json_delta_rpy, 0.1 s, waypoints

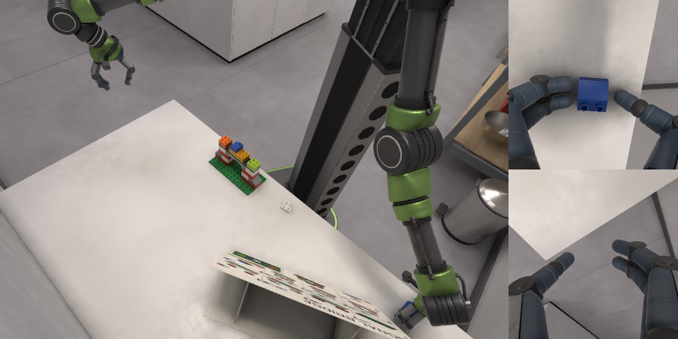R 646 -226 963, -1 0 -100, 100 1 -1, 46, tips 0 -33 146, 12 31 146, -12 31 146. L 1 647 761, 0 0 -100, -95 -33 0, 44, tips 0 32 129, 12 -30 130, -12 -30 130. Base. Camera 567 662 1629, -28 -54 -80, -94 33 11

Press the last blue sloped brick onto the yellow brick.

{"right": {"position": {"x": -0.1, "y": 0.4, "z": 0.2}, "rotation": {"roll": -0.3, "pitch": 0.1, "yaw": 0.0}, "thumb": {"thumb_x": 0.0, "thumb_y": 0.1, "thumb_z": -0.6}, "index": {"index_x": 0.0, "index_y": -0.5, "index_z": -0.3}, "middle": {"middle_x": 0.0, "middle_y": -0.5, "middle_z": -0.3}}, "left": {"position": {"x": -0.2, "y": 0.9, "z": 0.8}, "rotation": {"roll": 0.0, "pitch": -0.1, "yaw": 0.5}, "grip": 0.19, "thumb": {"thumb_x": 0.0, "thumb_y": -9.1, "thumb_z": 0.0}, "index": {"index_x": 0.0, "index_y": 8.5, "index_z": 0.1}, "middle": {"middle_x": 0.0, "middle_y": 8.2, "middle_z": 0.0}}, "base": {"forward": -0.2, "left": -0.1, "turn_left": 0.0}}
